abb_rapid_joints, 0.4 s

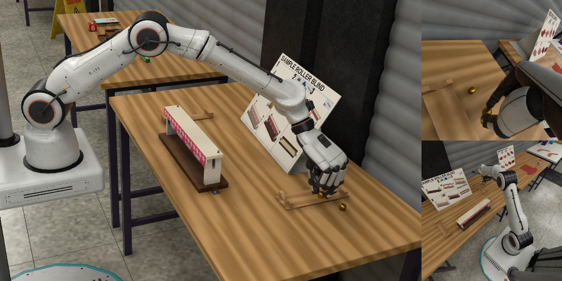R joints 25 47 71 -47 43 49, 746 -390 67, -1 0 -100, 49 -87 0, 5, tips 22 47 176, 22 83 178, 9 63 91, -14 59 80, -31 59 73. Torso joints 504. Base. Camera -97 -1379 879, 38 79 -47, 91 -41 5
MoveAbsJ [25.2,46.9,70.9,-47.3,42.5,49.3], vmax, fine, tool0;
g_MoveTo 4.7;
Set_thumb [21.6,47.1,176.3];
Set_index [22.3,83.3,178.2];
Set_middle [9.4,62.9,90.5];
Set_ring [-14.4,58.8,80.3];
Set_little [-30.9,58.9,73.0];
Set_torso [504.1];
Set_base [0.0,0.0,0.0];

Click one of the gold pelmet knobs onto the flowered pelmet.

MoveAbsJ [21.9,32.2,89.8,-51.7,42.5,57.1], vmax, fine, tool0;
g_MoveTo 0.0;
Set_thumb [22.2,55.4,174.0];
Set_index [23.1,75.9,175.9];
Set_middle [9.4,63.9,88.7];
Set_ring [-14.3,60.6,79.9];
Set_little [-30.8,59.6,72.4];
Set_base [-0.1,0.1,0.0];
